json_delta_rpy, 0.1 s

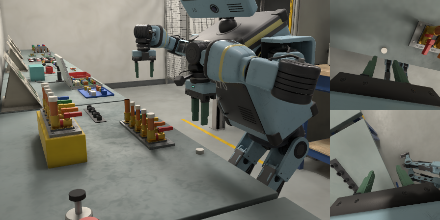R 308 -431 163, 0 0 -100, -99 16 0, 60. L 368 227 113, 0 0 -100, 2 -100 0, 44. Base. Camera 877 1118 408, -39 -89 -25, -91 40 -1

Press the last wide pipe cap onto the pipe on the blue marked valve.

{"left": {"position": {"x": -0.4, "y": 0.5, "z": -14.3}, "rotation": {"roll": -0.1, "pitch": -0.1, "yaw": 0.0}}}
